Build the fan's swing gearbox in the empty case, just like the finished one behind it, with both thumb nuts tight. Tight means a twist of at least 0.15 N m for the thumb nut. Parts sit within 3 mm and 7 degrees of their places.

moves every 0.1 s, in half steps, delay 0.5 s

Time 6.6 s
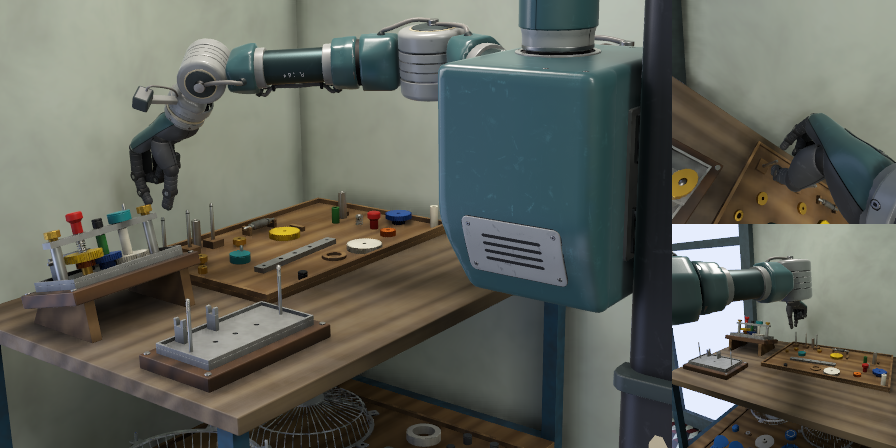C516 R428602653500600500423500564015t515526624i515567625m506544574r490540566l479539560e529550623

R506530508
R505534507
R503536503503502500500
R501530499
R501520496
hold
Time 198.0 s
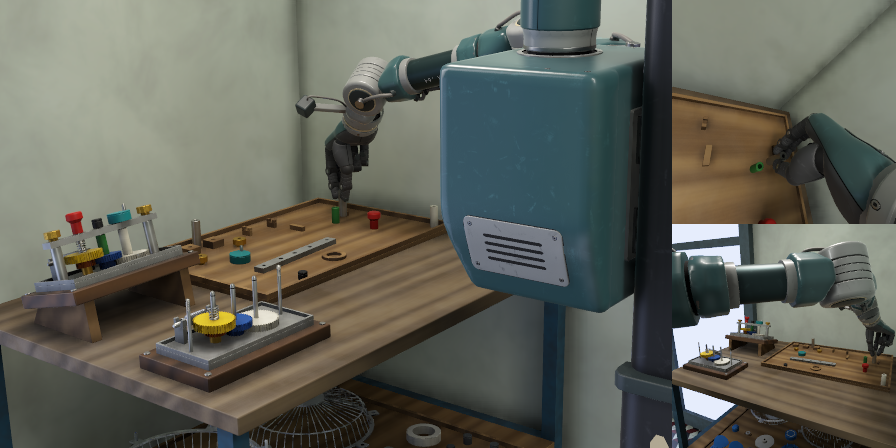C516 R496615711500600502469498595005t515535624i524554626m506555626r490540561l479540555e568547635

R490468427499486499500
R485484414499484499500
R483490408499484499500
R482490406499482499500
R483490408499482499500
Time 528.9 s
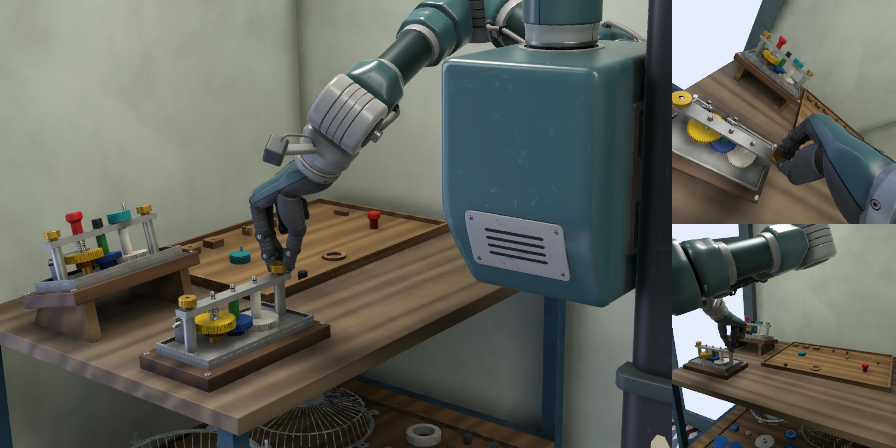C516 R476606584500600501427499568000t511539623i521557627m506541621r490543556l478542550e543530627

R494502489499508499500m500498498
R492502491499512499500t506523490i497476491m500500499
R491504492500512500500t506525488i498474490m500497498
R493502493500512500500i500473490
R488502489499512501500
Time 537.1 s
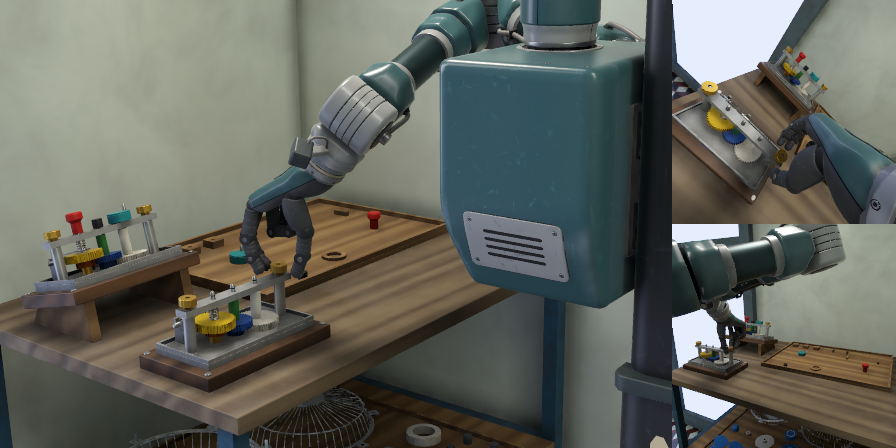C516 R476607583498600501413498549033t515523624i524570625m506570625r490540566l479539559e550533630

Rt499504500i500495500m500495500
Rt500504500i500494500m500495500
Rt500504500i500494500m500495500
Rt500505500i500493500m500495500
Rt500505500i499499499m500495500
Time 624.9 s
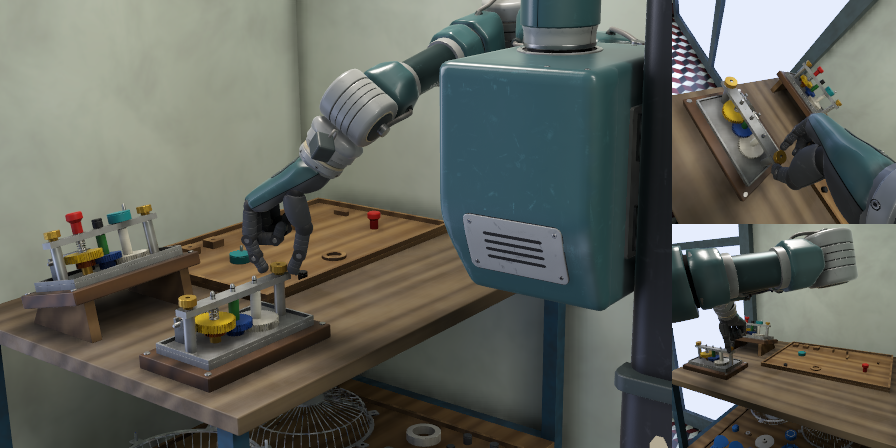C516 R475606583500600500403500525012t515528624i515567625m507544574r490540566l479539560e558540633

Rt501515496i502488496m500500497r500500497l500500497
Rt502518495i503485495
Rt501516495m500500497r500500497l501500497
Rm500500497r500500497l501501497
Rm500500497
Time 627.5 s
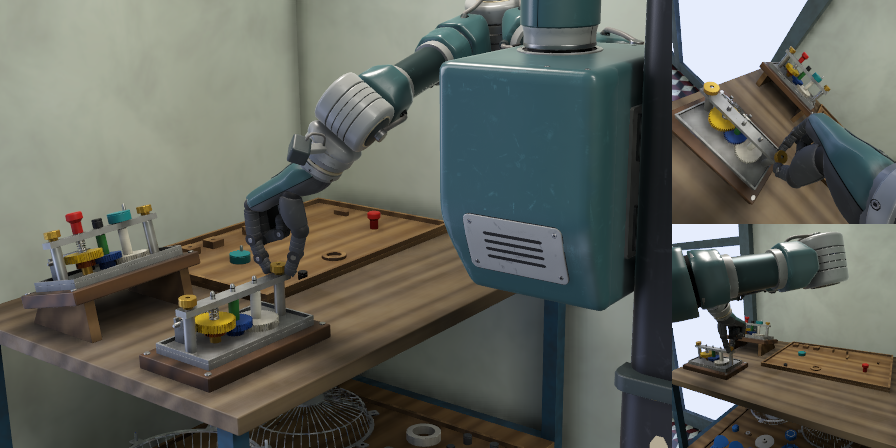C516 R475606583500600500412500548008t513531624i516562626m507545563r490543556l478542551e552541632

R501498499501516499500
R500500497500518500500
R500500497500518500500t503506498i500494498
Rt502504499i499496499m500499502r500500502l500499501
Rt502505499m500499503r500499503l500499502
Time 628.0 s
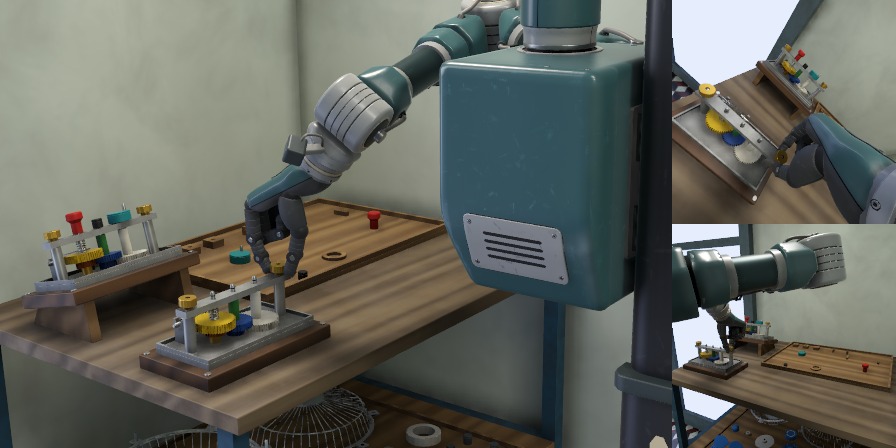C516 R475606583499600500414500551008t515530625i516562626m507545563r490543556l478542551e551541632

Ri500495499m500499503
Rl501500502
Rr500500501
Ri501494498
R501500499500502500500
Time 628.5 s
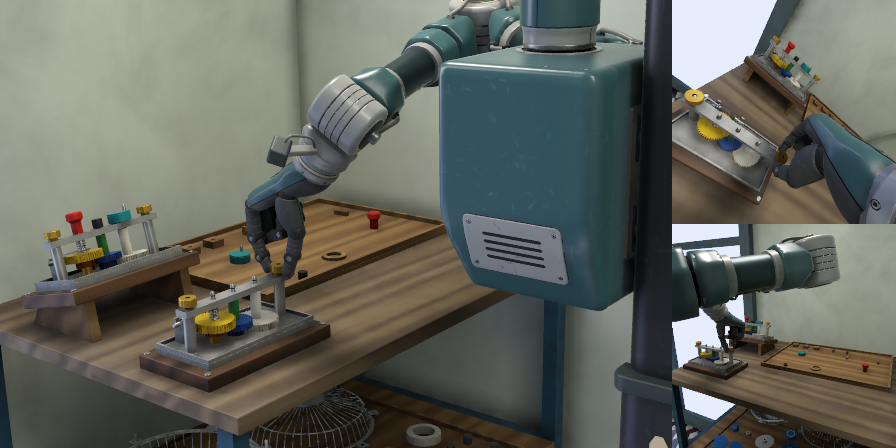C516 R475606583500600500421500562008t515530624i515562626m507544564r490543557l478541552e547541630

R501500499500510500500t502506498
R501500496500516500500r500500499
R500500494500518500500t501507498l500500499
R500498497500518500500
Rm500501499
Rt503507499i501493498
Rr500500499
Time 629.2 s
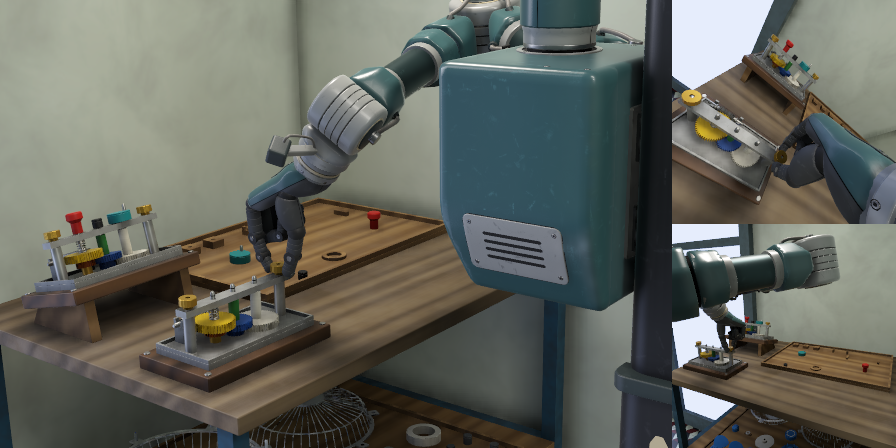C516 R475606583500600500424500564007t516530625i516562625m507544566r490542559l479541554e546541630

Rt503509498i501492498m500500499r500501498l500501499
Rm500500498
Rr500501498l500501498
Rt501508498m500500501r500500501l500500501
Rt500499500i500501500m500500503r500499502l500499502
Rt500495500i501505500m500500504r500499503l500499503
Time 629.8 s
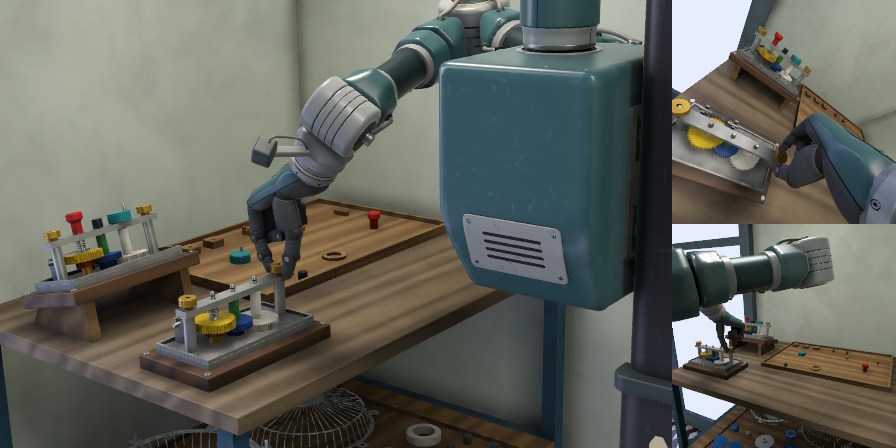C516 R475606583500600500431500572008t515531625i516562625m507545565r490542558l478541553e543541629

Rt497496500i504504500m500500503r500499503
Rt492499500i509501500m500500503l501500502
Rt487504500i512496500r500500502l501500502
Rt488507500i511493500m500500502
Rt494508500i505492500r500500502
Rt502510500i498491499m500500501l500500501
Rt508511499i494490497m500500501
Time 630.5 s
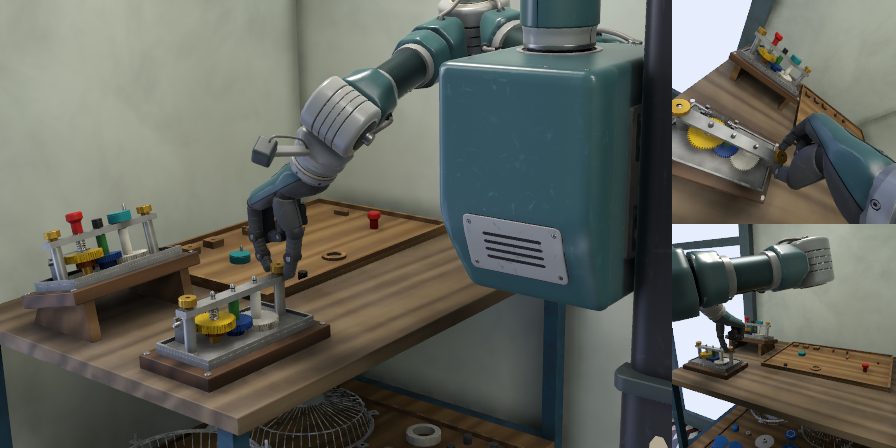C516 R475606583500600500431500572013t514527625i517565625m507545567r490542560l478541554e543541629

Rt510507500
Ri496495498m500500501
Rt507502499i497498499l500500501
R500502497t508503499i497498499r500500501
Rt507504498i496498499m500500501
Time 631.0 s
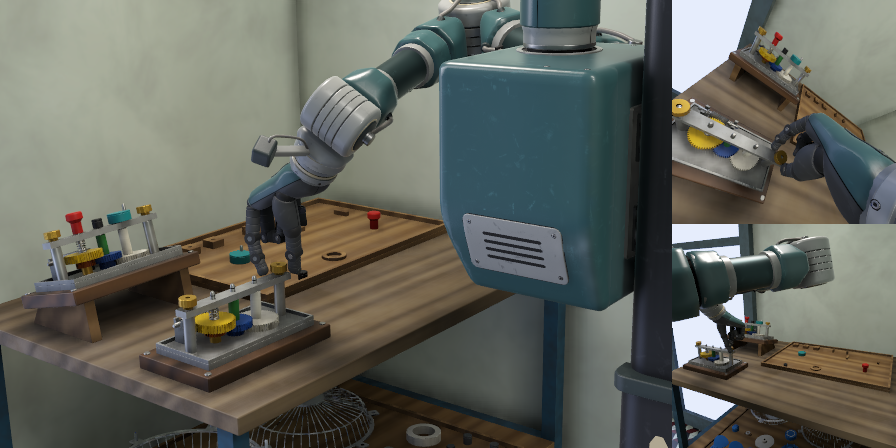C516 R475606583500600500431500572001t501535625i529557626m507545570r490541562l479541556e543541629

Rt508505498i496498499
Rt508506497i495498498
Rt507507497i496497498
Ri496496498
Rt502496500i497506501
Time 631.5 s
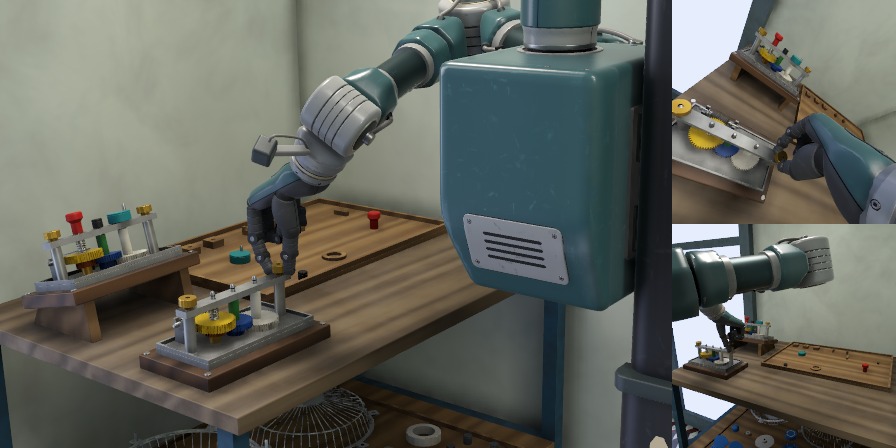C516 R475606583500600500431500572000t507536625i524553624m507545571r490541563l478541557e543541629

Rt501494500i497507501
Rt501492500i498509501
Rt498494500i500508501
Rt493498500i506507501
Rt487503500i511503501
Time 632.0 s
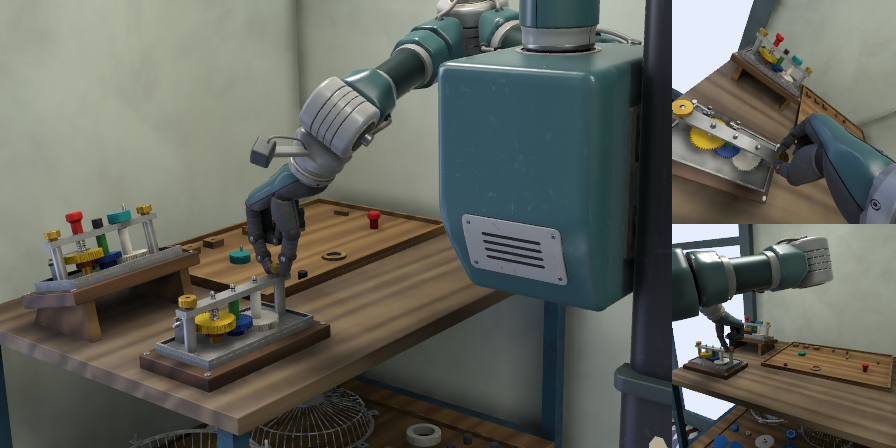C516 R475606583500600500431500572001t515534624i518557624m507544572r490541564l478541558e543541629

Rt486507500i513499501
Rt490508500i508494500
Rt499509500i502492499
Rt506510500i496490498
Rt509510500i494490498
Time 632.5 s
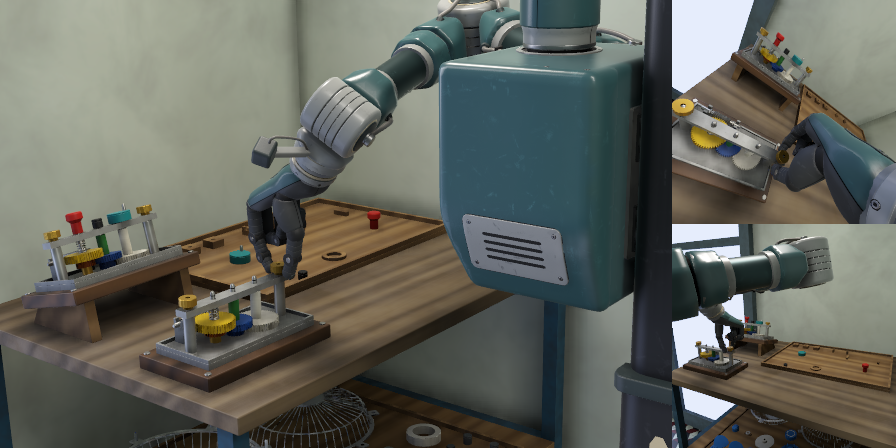C516 R475606582500600500431500572011t514527624i518561624m507545572r490541564l478541558e543541629

Rt509505500i495494499
hold
Rt508503499i497498499
Rt508504498i497499498
Rt508505498i496500499
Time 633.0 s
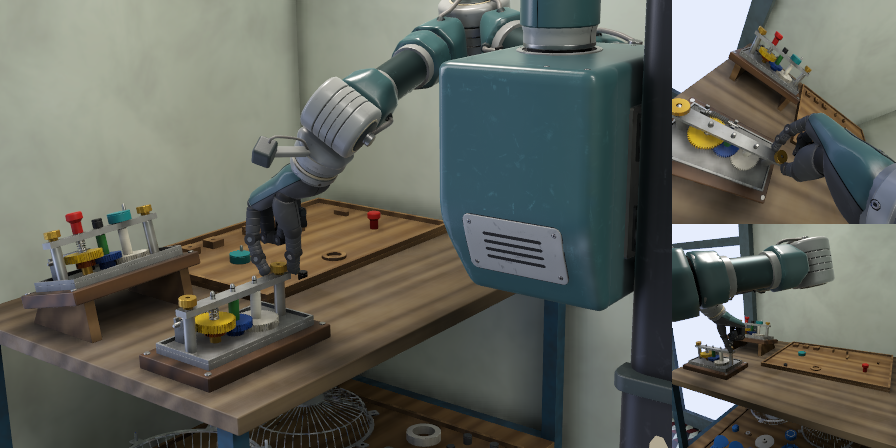C516 R475606583500600500431500573000t502537624i529556624m507545572r490541564l478541558e543541629

Ri495500499
Rt507505497i495499499
Ri496498499
Rt503506498
Rt499494501i497507502
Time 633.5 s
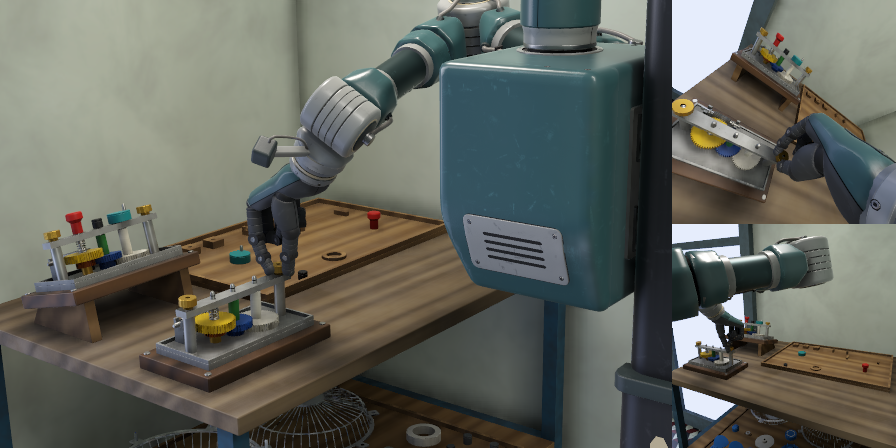C516 R475606582500600500431500572000t509536625i523552624m507545572r490541564l478541558e543541629

Rt499491501i497510501
Ri498509501
Rt494494500i504504500
Rt488500500i510500500
Rt485505500i514495500
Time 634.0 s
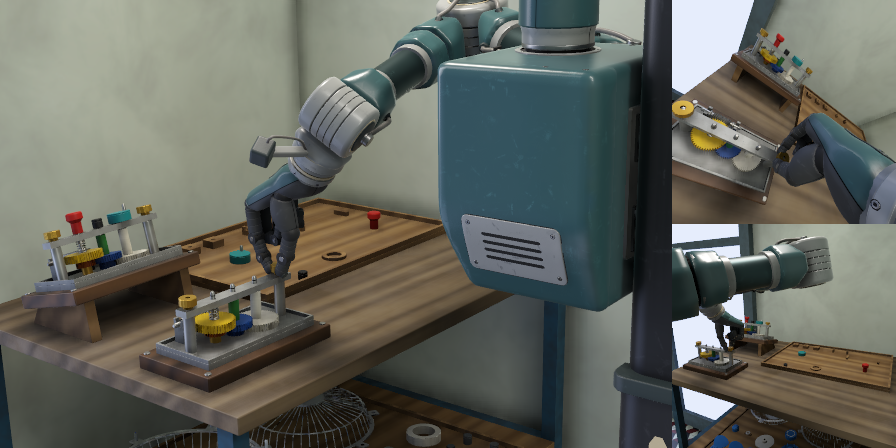C516 R475606582500600499431500572000t517535624i517556624m507545572r490541564l478541558e543541629

Rt487508500i511493500
Rt496509500i505492500
Rt504510499i498491498
Rt509511499i494489497
Rt509506500i494492498
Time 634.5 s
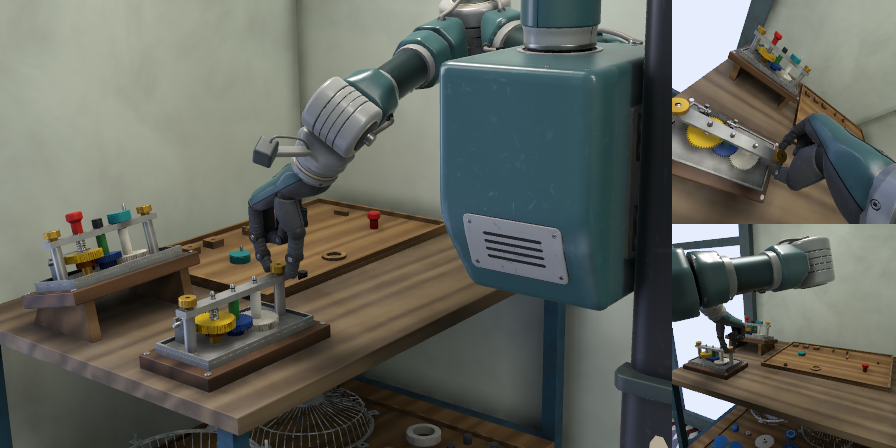C516 R476606583500600500431500573013t511527625i519565626m507545572r490541564l478541558e543541629

hold
Rt510505499i496496498
R501504501501502499500t511506499i495496498
Rt513507498i495496497
Rt514507498i495497498
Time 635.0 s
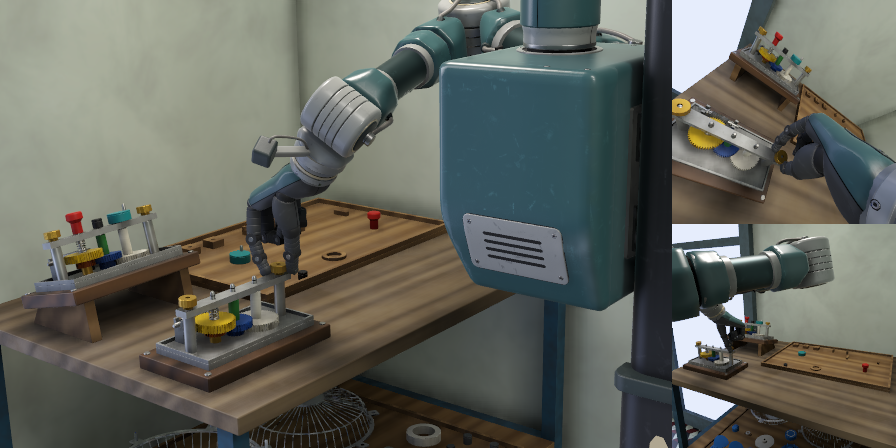C516 R475606583500600500431500572000t502537624i528555625m507545572r490541564l478541558e543541629

Rt515508498i495496498
R505502507t512509497i494496498
Rt512510497
Rt505509498
Rt501500500i498503501
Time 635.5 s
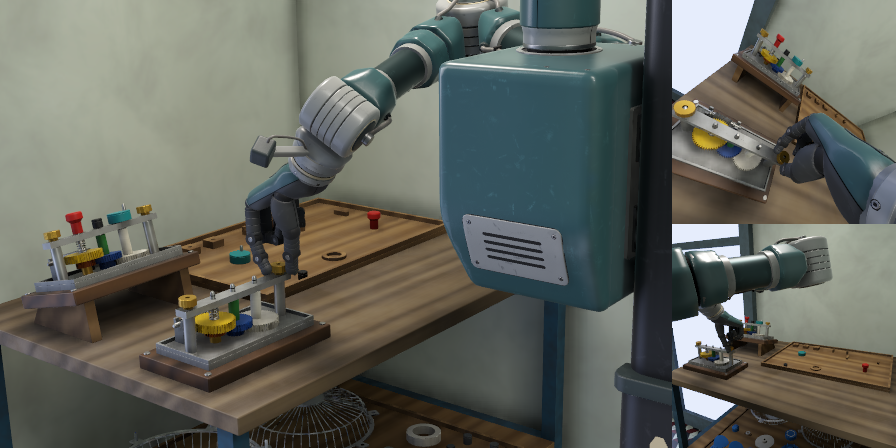C516 R475606582500600500431500572002t502533624i523555625m507545572r490541564l478541558e542541629

Rt498490502i498509502
Rt497489501i498510501
hold
Rt497495500i500504500
hold
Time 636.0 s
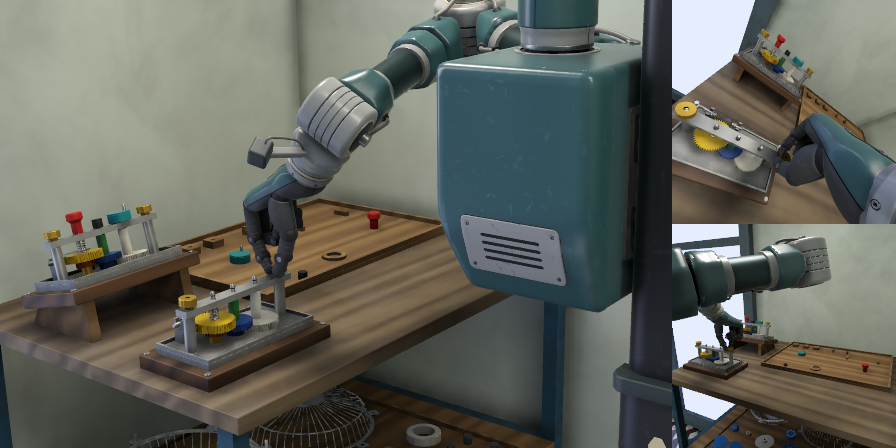C516 R474606582500600500431500572000t518538623i517555624m507545572r490541564l478541558e542541629

Rt498499500i501501500
Rt500501500i499500500
Rt500501500i499500500m500499501r500499502l500499501
Rm499500502l501498502
Rt500498500i500502500
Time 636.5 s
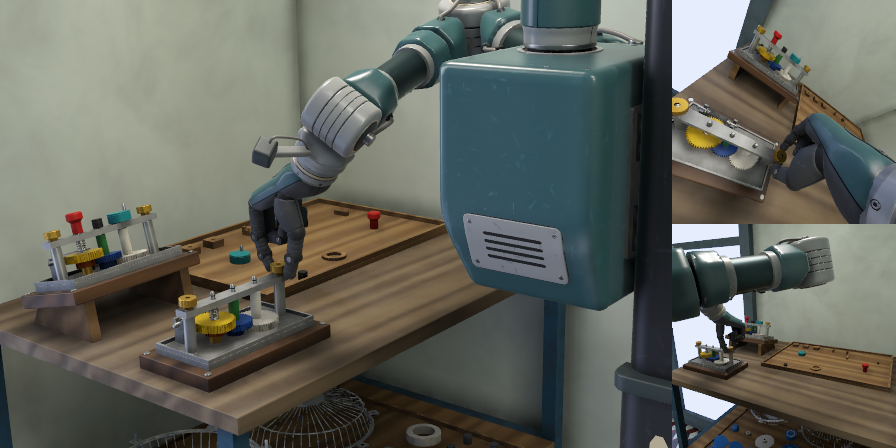C516 R476606583500600500432500573014t516526624i515566625m507545572r490541564l478541558e543541629

Rm499500501
Ri500502500m500499501
R500500497
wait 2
R501502499
hold
